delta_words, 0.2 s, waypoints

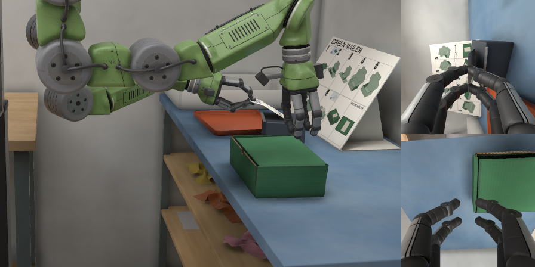R 236 364 1382, 17 98 4, -19 0 98, 25, tips 19 -21 147, 18 20 147, -18 20 147, -18 -20 147. L 160 407 1840, 97 24 1, -24 97 1, 0, tips 19 4 146, 18 -6 146, -18 -4 146, -18 5 146. Base. Camera 531, 1 27 96, 100 -5 0

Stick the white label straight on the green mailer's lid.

R right 0 open 1t500500500i500500500m500500500r500499500 L left 5 up 26 tipleft 1t500470478i500543465m500542466r500461469 B500500500
